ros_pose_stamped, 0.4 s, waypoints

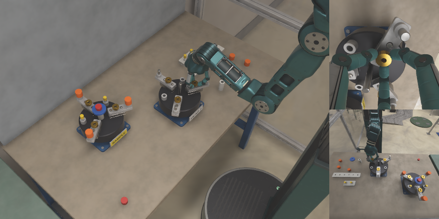R 456 -89 138, 0 1 -100, -75 66 0, 24, tips 0 -21 153, 17 10 153, -17 10 153. Camera 120 824 1221, 28 -53 -80, -88 -47 1
pose: {position: {x: 0.4556, y: -0.0894, z: 0.1383}, orientation: {x: -0.411, y: 0.912, z: 0.003, w: 0.001}}
gripper: {position: 0.0237}
thumb: {thumb_x: 0.0000, thumb_y: -0.0213, thumb_z: 0.1527}
index: {index_x: 0.0173, index_y: 0.0100, index_z: 0.1527}
middle: {middle_x: -0.0166, middle_y: 0.0096, middle_z: 0.1529}

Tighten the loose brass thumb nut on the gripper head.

pose: {position: {x: 0.4557, y: -0.0894, z: 0.1379}, orientation: {x: -0.153, y: 0.988, z: 0.003, w: -0.001}}
gripper: {position: 0.0077}
thumb: {thumb_x: 0.0000, thumb_y: -0.0122, thumb_z: 0.1481}
index: {index_x: 0.0045, index_y: 0.0027, index_z: 0.1462}
middle: {middle_x: -0.0051, middle_y: 0.0029, middle_z: 0.1463}
